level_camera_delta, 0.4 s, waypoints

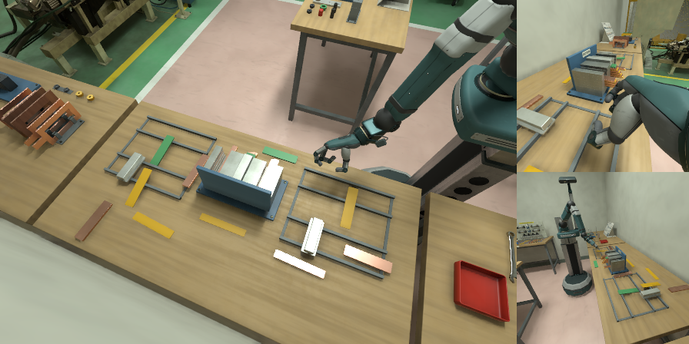R 230 729 428, -26 75 -61, -93 -2 37, 28, tips 16 17 107, 16 77 107, 6 44 74. Base. Camera 842, -1 87 50, 100 1 0

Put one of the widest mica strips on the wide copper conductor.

R500500500500500500501t500500500i500500501m500500500 B412500495
